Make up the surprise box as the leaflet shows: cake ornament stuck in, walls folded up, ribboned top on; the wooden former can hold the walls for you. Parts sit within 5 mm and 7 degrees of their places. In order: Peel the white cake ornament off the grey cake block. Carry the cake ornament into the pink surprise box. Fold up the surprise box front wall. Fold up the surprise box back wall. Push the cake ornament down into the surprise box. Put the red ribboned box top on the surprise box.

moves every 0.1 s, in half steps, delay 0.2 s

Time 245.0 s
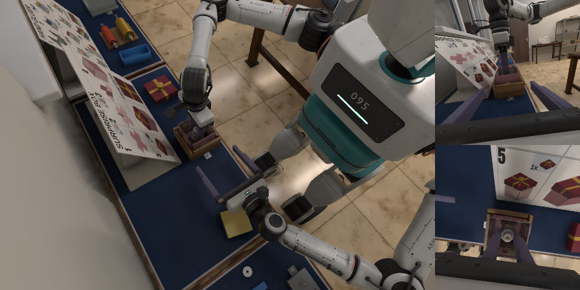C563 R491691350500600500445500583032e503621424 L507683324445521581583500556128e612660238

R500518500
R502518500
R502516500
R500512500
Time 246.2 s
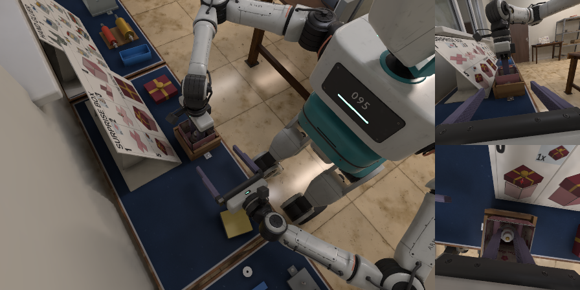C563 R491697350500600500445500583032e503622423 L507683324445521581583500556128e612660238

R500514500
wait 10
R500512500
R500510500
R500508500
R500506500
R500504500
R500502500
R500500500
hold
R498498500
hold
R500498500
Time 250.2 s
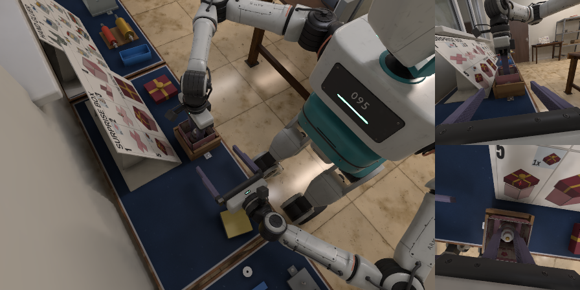C563 R491694350500600500445500583032e503622424 L507683324445521581583500556128e612660238

R500508500
R500506500
R500504500
R500502500
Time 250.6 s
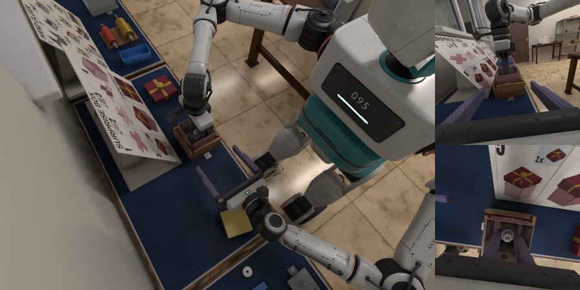C563 R491696350500600500445500583032e503622424 L507683324445521581583500556128e612660238

R500502500
hold
hold
hold
hold
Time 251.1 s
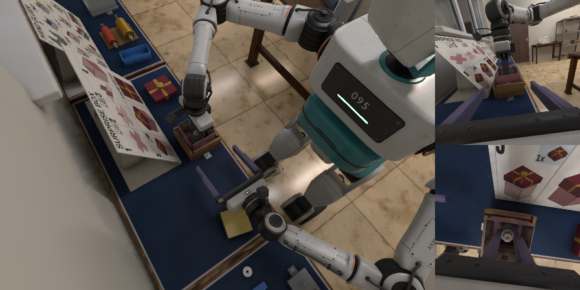C563 R491696350500600500445500583032e503623424 L507683324445521581583500556128e612660238

R500502500
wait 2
R502502500
hold
R500502500
hold
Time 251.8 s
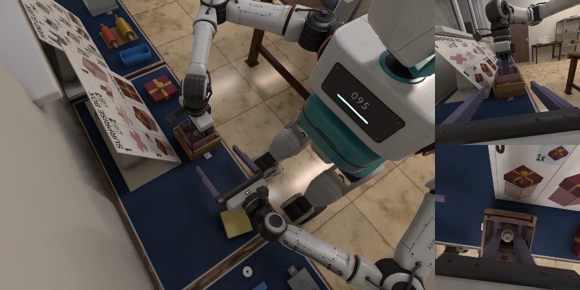C563 R491697350500600500445500583032e503623424 L507683324445521581583500556128e612660238

R500504500
hold
R500506500
hold
R500508500
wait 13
R500506500
hold
R498504500
hold
R500502500
hold
hold
hold
R500500500
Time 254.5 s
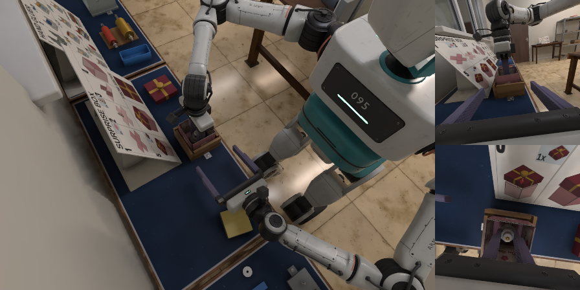C563 R491697350500600500445500583032e503623424 L507683324445521581583500556128e612660238

hold
hold
hold
R500498500
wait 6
R500494500
R500488500
R500484500
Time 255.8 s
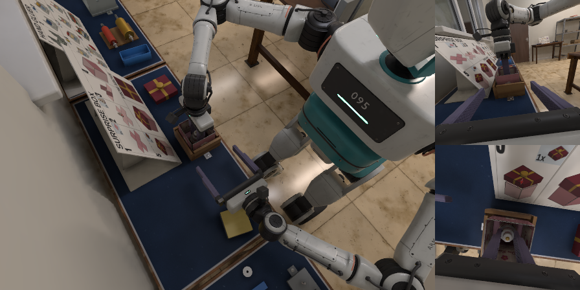C563 R491696350500600500445500583032e503623424 L507683324445521581583500556128e612660238

R500480502
R500480502
R500482500
hold
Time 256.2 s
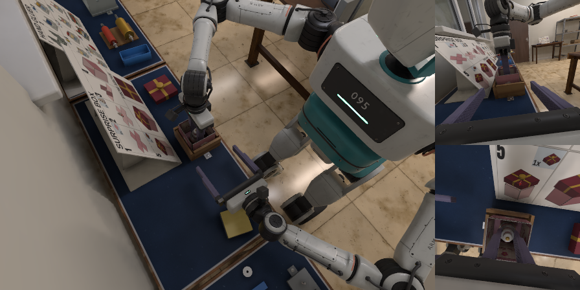C563 R491692350500600500445500583032e503621424 L507683324445521581583500556128e612660238

hold
R500504500
R500510498
R500516498
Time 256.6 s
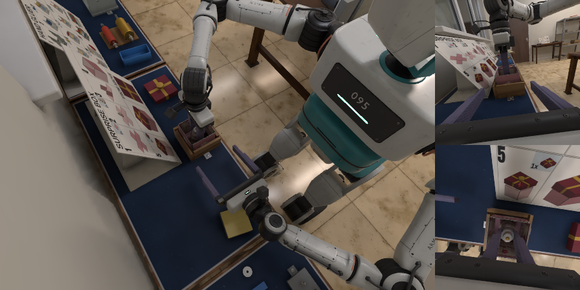C563 R491691350500600500445500583032e503621424 L507683324445521581583500556128e612660238

R500518500
R500518500
R500514500
R500510500
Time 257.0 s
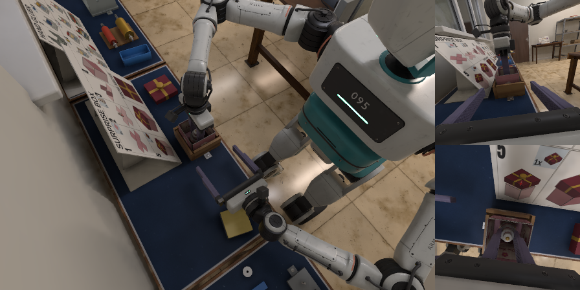C563 R491695350500600500445500583032e503622424 L507683324445521581583500556128e612660238

R502506500
R500504500
R500504500
hold
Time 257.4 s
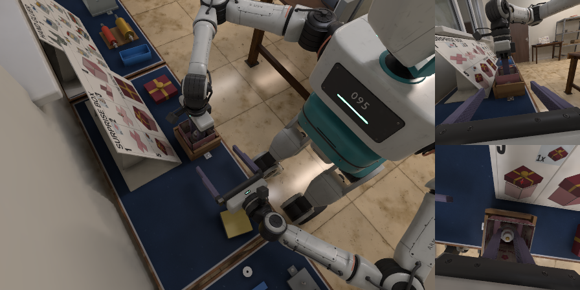C563 R491696350500600500445500583032e503623424 L507683324445521581583500556128e612660238

R500500500
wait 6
R498502500
hold
R500504500
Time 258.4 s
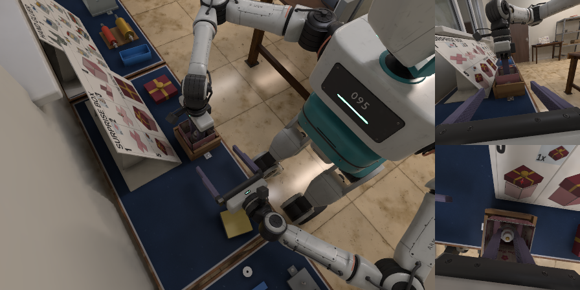C563 R491697350500600500445500583032e503623423 L507683324445521581583500556128e612660238

R500504500
hold
R500506500
R502508500
R502510500
hold
R500512500
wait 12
R500510498
hold
R500508500
R500506500
R500504500
R500502500
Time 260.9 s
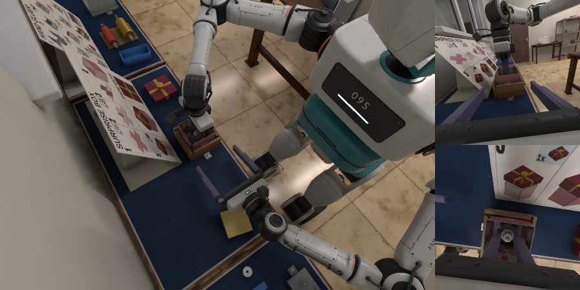C563 R491697350500600500445500583032e503623423 L507683324445521581583500556128e612660238

hold
R500500500
hold
R500498500
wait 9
R500494500
R500488502
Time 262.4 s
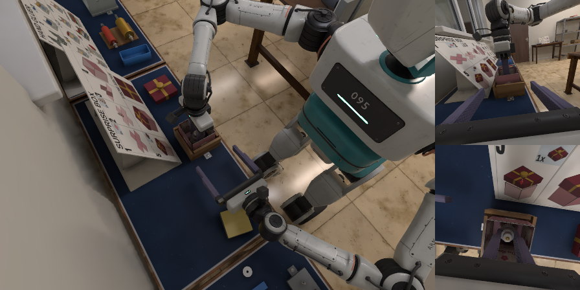C563 R491696350500600500445500583032e503623423 L507683324445521581583500556128e612660238

R502482502e500484502
R502478500e500484502
R500478498
R500482498
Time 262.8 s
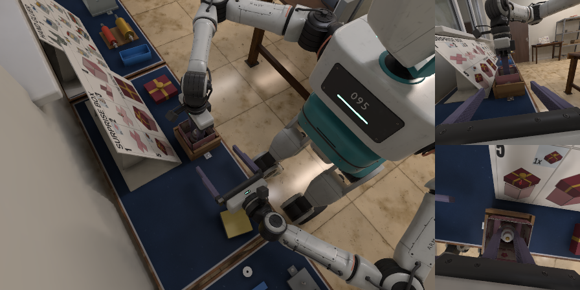C563 R491693350500600500445500583032e503621424 L507683324445521581583500556128e612660238

hold
hold
R500506502
R500512502
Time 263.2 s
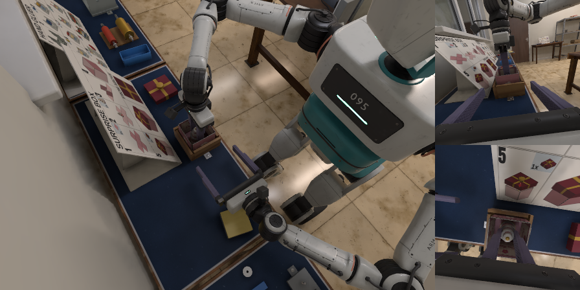C563 R491690350500600500445500583032e503620424 L507683324445521581583500556128e612660238

R500516500
R500518498
R500518500
R500514500
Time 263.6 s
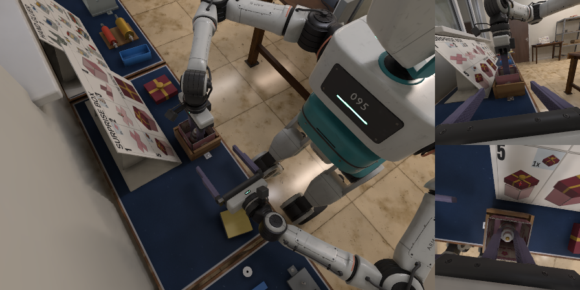C563 R491694350500600500445500583032e503621424 L507683324445521581583500556128e612660238

R500510500
R500506500
R500504500
hold
